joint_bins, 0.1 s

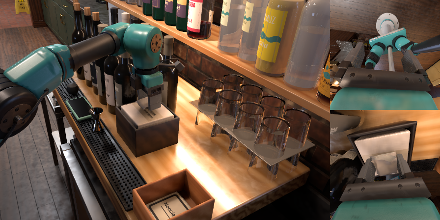R joints 0 37 52 -22 86 27, 719 -423 140, 8 -4 -100, -45 -89 0, 55. L joints -60 18 81 -10 98 30, 361 -69 316, 0 0 -100, -51 -86 0, 94. Camera 84 -852 577, 74 43 -52, 53 -85 4

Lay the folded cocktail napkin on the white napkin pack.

129 128 131 128 125 128 149 128 128 128 128 128 128 255
